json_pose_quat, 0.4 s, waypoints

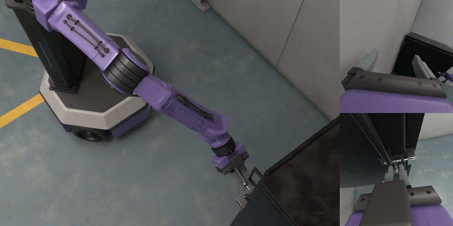R 659 -532 662, 57 -56 -60, -70 -72 0, 17. L 577 356 1066, 91 -40 -7, -39 -92 9, 94. Camera 508 -902 1959, -8 40 -91, 99 15 -2
{"right": {"position": [0.659, -0.532, 0.662], "rotation": [0.167, 0.828, -0.338, 0.414], "gripper": 0.017}, "left": {"position": [0.577, 0.356, 1.066], "rotation": [0.170, 0.724, -0.116, 0.659], "gripper": 0.094}}

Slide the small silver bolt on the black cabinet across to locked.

{"right": {"position": [0.653, -0.542, 0.662], "rotation": [0.170, 0.827, -0.340, 0.415], "gripper": 0.011}, "left": {"position": [0.577, 0.357, 1.065]}}
